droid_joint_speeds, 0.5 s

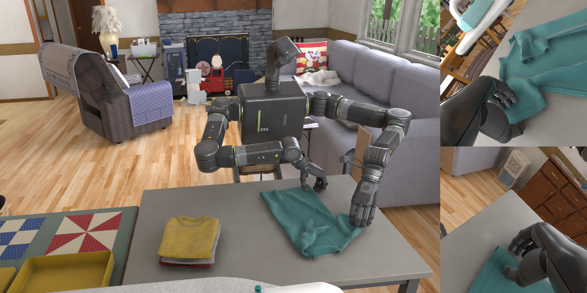R joints 86 18 -82 105 88 -61 -16, 385 91 816, 0 -1 -100, -15 99 -1, 27, tips 15 26 124, 21 68 125, 4 68 125, -13 68 121, -27 71 109. L joints 94 49 -91 93 81 -47 9, 593 180 815, 2 -2 -100, -79 62 -3, 34, tips 15 -22 124, 21 -71 125, 4 -71 125, -13 -72 121, -27 -74 110. Torso joints 182. Base. Camera 1495 -334 1547, -90 6 -42, 8 100 -4

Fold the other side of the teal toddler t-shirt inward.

[0.00, 0.03, 0.01, 0.02, 0.01, -0.01, -0.02, 0.89, 0.000, 0.017, 0.001, 0.000, -0.014, 0.000, 0.000, -0.019, 0.000, 0.000, -0.015, 0.000, 0.000, -0.019, 0.000, -0.01, -0.04, 0.00, -0.05, 0.00, 0.00, -0.01, 0.80, 0.001, -0.014, 0.000, 0.000, 0.014, 0.000, 0.000, 0.016, -0.001, 0.000, 0.015, 0.000, 0.000, 0.017, 0.000, 0.000, 0.000, 0.000, 0.000]
